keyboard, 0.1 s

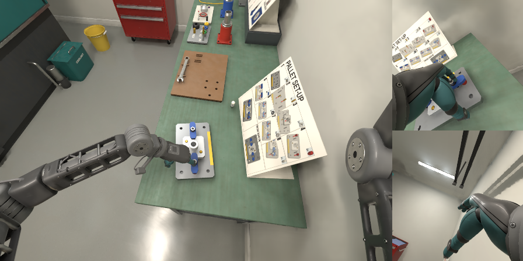R 199 -95 359, -13 37 92, 5 -92 38, 96, tips 15 -12 123, 21 106 124, 4 106 125, -13 107 122. L -59 626 206, 0 100 0, -100 0 -5, 56, tips 15 1 124, 17 -97 125, 6 -43 74, -10 -40 66. Base. Head 6 60. Camera 1597, 0 87 50, 100 0 0

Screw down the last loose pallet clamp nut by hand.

L> a2 w5 x1 index -1 1 0
